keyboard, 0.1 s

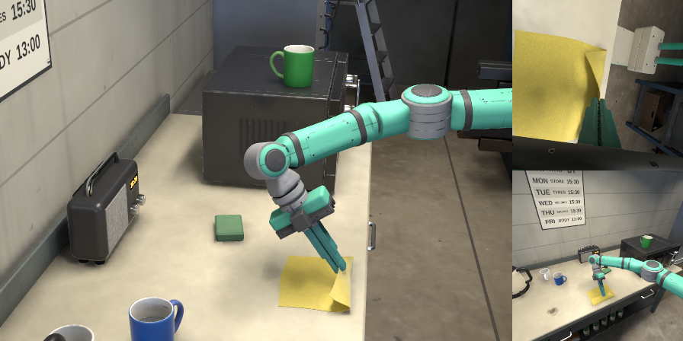R 185 800 1276, 57 82 -9, 81 -57 -13, 2. Camera 852, 1 42 91, 100 -2 0

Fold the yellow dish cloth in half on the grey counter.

> a12 f1 w2 j3 x2
